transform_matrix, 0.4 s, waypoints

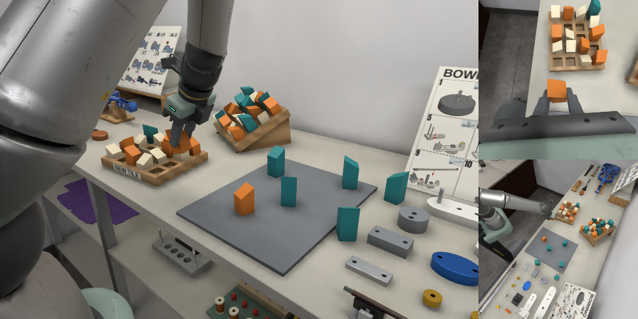R 462 -271 145, 43 21 -88, 54 -84 6, 31. Base. Camera -256 -128 406, 85 -34 -41, -38 -92 -4
matrix: 0.726 0.540 0.427 0.462 0.500 -0.840 0.212 -0.271 0.473 0.060 -0.879 0.145; gripper: 0.031
base: 0.000 0.000 0.000

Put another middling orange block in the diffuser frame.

matrix: 0.611 0.512 0.604 0.553 0.364 -0.859 0.359 -0.222 0.703 0.000 -0.711 0.123; gripper: 0.000
